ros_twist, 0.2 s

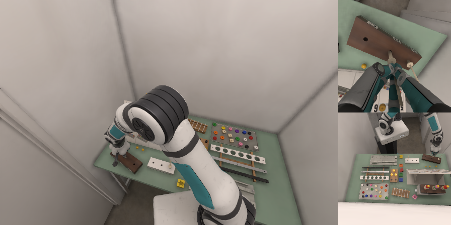R 463 397 119, 20 12 -97, 86 46 23, 0, tips 0 -8 147, 6 -2 150, 3 6 150, -7 6 151, -10 -3 148. Base. Camera 22 178 877, 69 -10 -72, -14 -99 0

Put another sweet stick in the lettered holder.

twist: {linear: {x: -0.001, y: -0.003, z: -0.028}, angular: {x: 0.00, y: 0.00, z: 0.00}}
gripper: {position: 0.000}
thumb: {thumb_x: 0.000, thumb_y: 0.000, thumb_z: 0.000}
index: {index_x: 0.000, index_y: 0.000, index_z: 0.000}
middle: {middle_x: 0.000, middle_y: 0.000, middle_z: 0.000}
ring: {ring_x: 0.000, ring_y: 0.000, ring_z: 0.000}
little: {little_x: 0.000, little_y: 0.000, little_z: 0.000}
cmd_vel: {linear: {x: 0.000, y: 0.000}, angular: {z: 0.00}}
